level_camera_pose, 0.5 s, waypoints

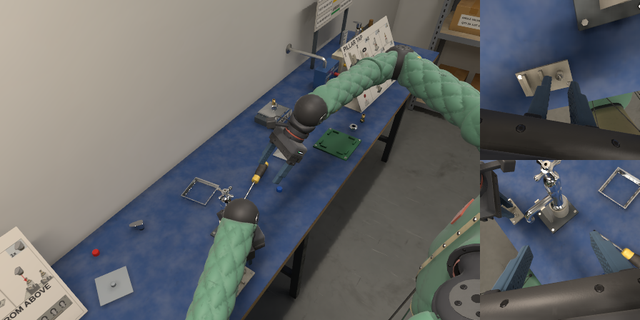R 63 747 756, -52 82 -24, -41 0 91, 80. L -20 909 552, 0 100 0, 91 0 41, 24. Base. Camera 965, -2 68 73, 100 3 0
R516687439448582476459500591080 L495727388500600500591500541024 B500500500

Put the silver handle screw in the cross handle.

L495730388
